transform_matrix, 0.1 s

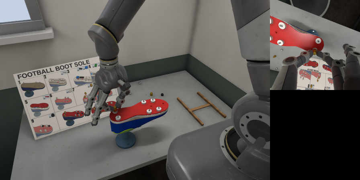R 449 224 196, 0 0 -100, -26 97 0, 8, tips 0 -18 176, 30 98 175, 0 14 178, -30 98 175. Base. Camera -78 331 656, 76 -28 -59, -36 -93 -2
matrix: -0.966 -0.260 -0.001 0.449 -0.260 0.966 -0.002 0.224 0.001 -0.002 -1.000 0.196; gripper: 0.008; thumb: 0.000 -0.018 0.176; index: 0.030 0.098 0.175; middle: 0.000 0.014 0.178; ring: -0.030 0.098 0.175
base: 0.000 0.000 0.000

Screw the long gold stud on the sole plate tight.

matrix: -0.980 0.198 -0.002 0.448 0.198 0.980 -0.002 0.225 0.002 -0.003 -1.000 0.196; gripper: 0.000; thumb: 0.000 -0.007 0.172; index: 0.030 0.097 0.176; middle: 0.000 -0.001 0.171; ring: -0.030 0.097 0.176
